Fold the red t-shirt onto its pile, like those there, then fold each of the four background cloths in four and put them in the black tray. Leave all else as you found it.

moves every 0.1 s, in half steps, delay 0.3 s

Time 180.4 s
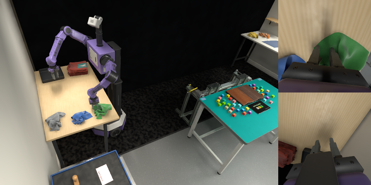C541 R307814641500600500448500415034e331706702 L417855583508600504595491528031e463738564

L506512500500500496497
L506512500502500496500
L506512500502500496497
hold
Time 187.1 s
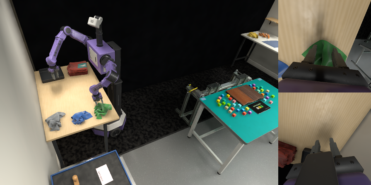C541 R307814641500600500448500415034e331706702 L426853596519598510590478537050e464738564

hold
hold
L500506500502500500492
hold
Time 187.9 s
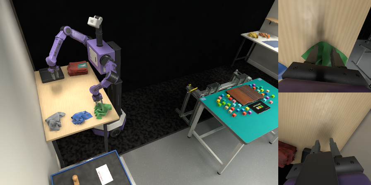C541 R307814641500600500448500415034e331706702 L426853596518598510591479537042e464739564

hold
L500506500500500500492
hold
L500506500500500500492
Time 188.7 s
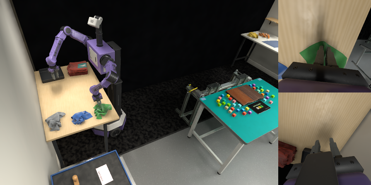C541 R307814641500600500448500415034e331706702 L426853596518598509591479537012e464739564

hold
L500506500500500500497
hold
hold
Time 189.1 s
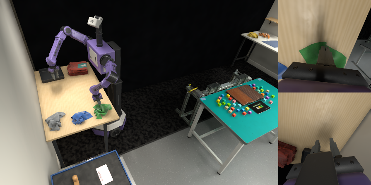C541 R307814641500600500448500415034e331706702 L426853596519598509591479537003e464739564

R504502502496504498516 L492496500
R510498504492510496500 L484482499502500500500
R516494507486516491500 L472466497
R519490511485520489500 L464454498502500498500
R525488513481522487500 L454442500502498498500
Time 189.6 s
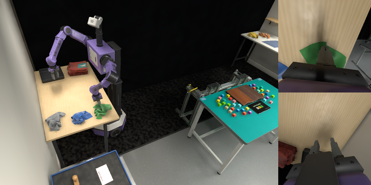C541 R308813641501600498446499416050e331706703 L424852596518598510591479537002e464738564

R529488513479524485500 L446434501
R529490511479522483500 L440432499
R530492509479518483500 L436432497
R530494509481514483500 L432432497500500502500
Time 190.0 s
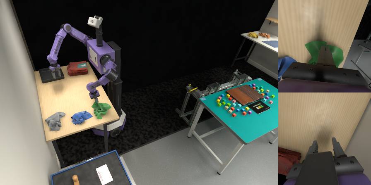C541 R312811643507599486435494424050e330702711 L417841595519598511590478537002e462732565

R530494509481514485500 L430432497500498502500
R528494509481512485500 L430432499498498504500
R526496509481512485500 L434432499498498504500
R524496509481510483500 L438432501498496504500
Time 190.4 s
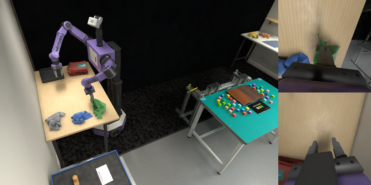C541 R318808644515595473427492432050e327701720 L405828595518598511590479538002e459726567

R524496509483510483500 L442430501498496506500
R524498507483510485500 L444430501
R524498507483508485500 L448430501498498506500
R524498507483508485500 L452428502498498504500
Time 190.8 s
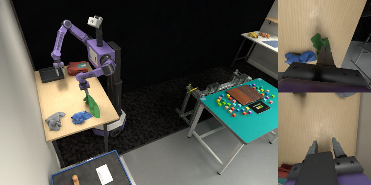C541 R323806645521590461422491438050e324702730 L394815595516598510590482540002e455720568

R522498507483508483500 L456426502496498506500
R522500505483508483500 L460422502496498506500
R522500505485508483500 L460420502496498506500
R520500505485508483500 L464418502498498506500
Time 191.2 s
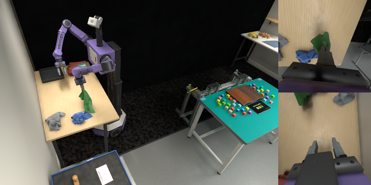C541 R327805645526583450418492443050e321706739 L385801596512599508590485541002e453715571

R520500505485508483500 L466416502498498506500
R518500503485508483500 L468414502498498506500
R520500503485506485500 L468414504496498506500
R518500505485506485500 L470414505496498506500
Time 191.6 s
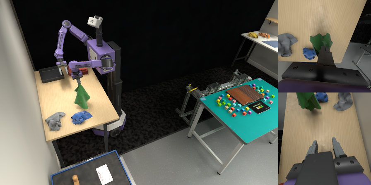C541 R331803646532575441415495448050e318712747 L379785596508599506590490542002e453710574

R516502505485506485500 L472414503496498506500
R514502505485504485500 L476420503496498506500
R512502503487504487500 L480428503496498506500e498490508
R510504502491502490500 L486444503498498506500
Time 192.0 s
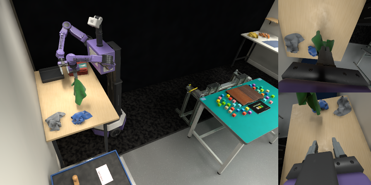C541 R334802646535566433412499452050e315719754 L374769597505600504590494543002e453704578

R508506502492502492500 L490460502
L494480500500500502500
hold
hold
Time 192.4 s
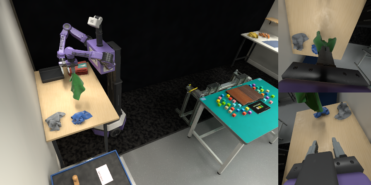C541 R336801647538558429411501454050e314726759 L371757598501600502590498544002e453703580

hold
hold
hold
hold
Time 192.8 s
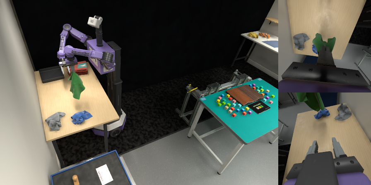C541 R336801647539557428411502454050e314727760 L370755598501600502590498544002e452702580

hold
hold
hold
R502504498496500498500 L496498502500494502500
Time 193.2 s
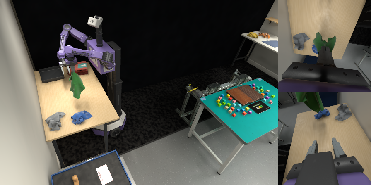C541 R336801647539557428411502454050e314727760 L370755598501600502590498544002e452702580

R504502498492500496500 L492488504500488502500
R506502500486500491500 L484478507498480500500
R508500502483500489500 L480470509498472500500
R510500502477500487500 L473462511500466500500
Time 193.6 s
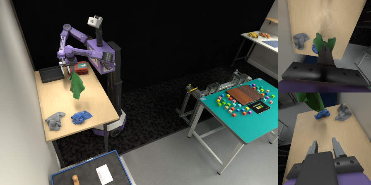C541 R337801646539556427411502454050e314728761 L370754598501600502588498547002e452702581

R512500503473500487500 L473456513500462500500
R514500501471500485500 L473456513500460500500
R514500501471500485500 L473456513500458500500
R514498501471500485500 L471460513500458500500
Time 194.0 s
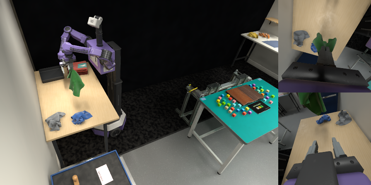C541 R339800646543543421412502453050e314739767 L366747600501600502578498563002e448698584

R512498501473500485500 L471462515500458500500
R512500499473500485500 L471466513500458500500
R514500499471500485500 L473466513500458502500
R514500499471502485500 L473466513500458502500
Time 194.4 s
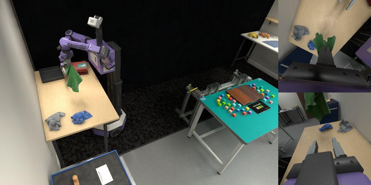C541 R341798646546525415412502453050e315751771 L362738602500600502560498580002e443694589

R514498497471502483500 L473466513500460500500
R514498497471500483500 L473468515500460500500
R514498497471500485500 L473470515500458500500
R512498499471500485500 L473472513500458500500
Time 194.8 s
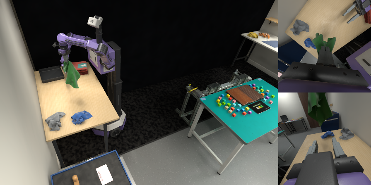C541 R344796646547505412412502453050e316759772 L357731605499600502537498593002e439691594

R512500499471502485500 L473472511500458500500
R516500499471500485500 L473472511500458500500
R516500497471500485500 L475472511500458500500
R518500497471500483500 L475474513500458500500
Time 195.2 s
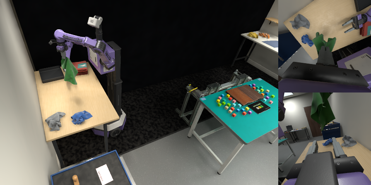C541 R346794645547485413412502452050e315766769 L353725607499600502513498599002e433689599

R516500495473500483500 L475476515500458500500
R516500495473502485500 L477478515500460500500
R516498495473500485500 L479482513500460500500
R516500495473500487500 L481484511500462500500
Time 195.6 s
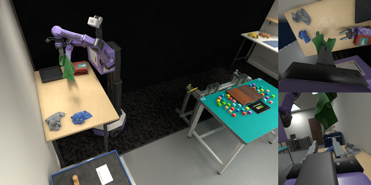C541 R349793645545465417412502452050e315773765 L349719610499600502487498599002e428688604

R514500495477500487500 L483488511500466500500
R512500497481500489500 L488492509500472500500
R508502498486500491500 L490496507498480500500
R506504498 L494500504498488500500
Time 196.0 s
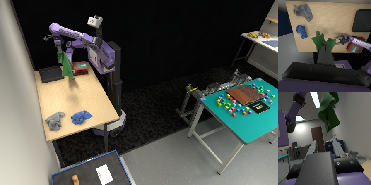C541 R351791644541449424412501452050e316780759 L345715613498600501464498593002e424687609

hold
hold
hold
hold
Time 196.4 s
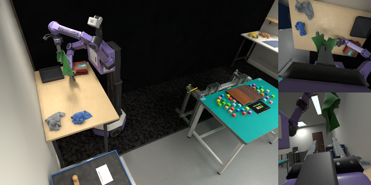C541 R352791644539443428412502452050e316783757 L344714614498600500456499590002e422687611

hold
L502506500
hold
hold
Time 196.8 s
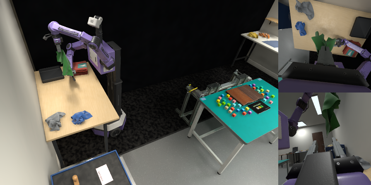C541 R352791644539443428412502452050e316783757 L344714614498600500456499590002e422687611

hold
hold
hold
hold
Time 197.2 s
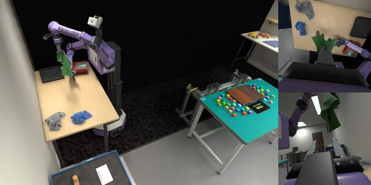C541 R352790644539443428412502452050e316783757 L344714614498600500456499590002e422687611

hold
hold
hold
hold
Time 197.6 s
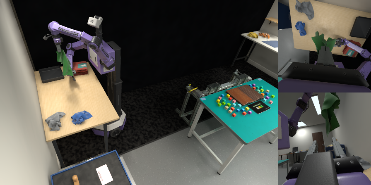C541 R352791644539443428412502452050e316783757 L344714614498600500456499590002e422687611

hold
hold
hold
hold
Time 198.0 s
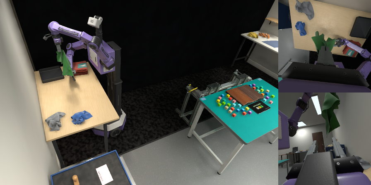C541 R352791644539443428412502452050e316783757 L344714614498600500456499590002e422687611

hold
hold
hold
hold
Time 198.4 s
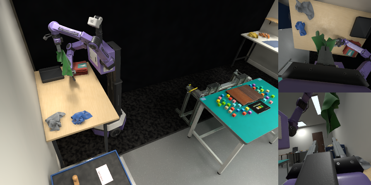C541 R352791644539443428412502452050e316783757 L344714614498600500456499590002e422687611

hold
hold
hold
hold
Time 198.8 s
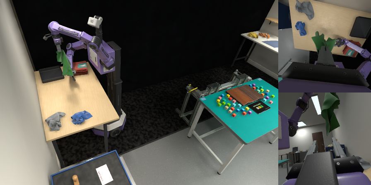C541 R352791644539443428412502452050e316783757 L344714614498600500456499590002e422687611

R502506492
R505504484
R509504472
R512502463
R514500455
R516498451
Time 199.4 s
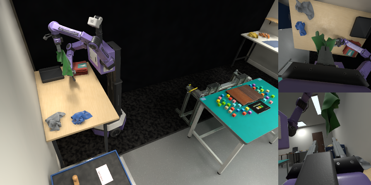C541 R353790642539443428413502452050e316784755 L344714614498600500456499590002e422687611

R519496449
R519494449
R520490451
R520488453
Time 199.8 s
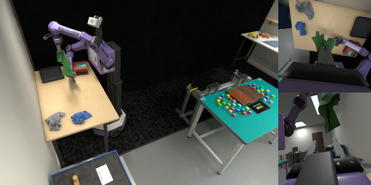C541 R355789634539443428413501452050e316787748 L344714614498600500456499590002e422687611

R520488453
R520488453
R522486453
R522482455
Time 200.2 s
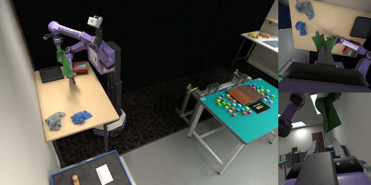C541 R359786625539443428413501451050e316789741 L344714614498600500456499590002e422687611

R520480459
R518478465
R513482473
R509488480
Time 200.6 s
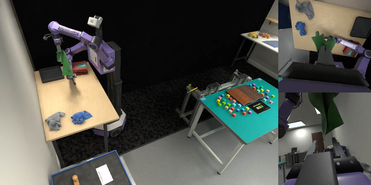C541 R362783617539443428413501451050e316790734 L344714614498600500456499590002e422687611

R505494488
hold
hold
hold
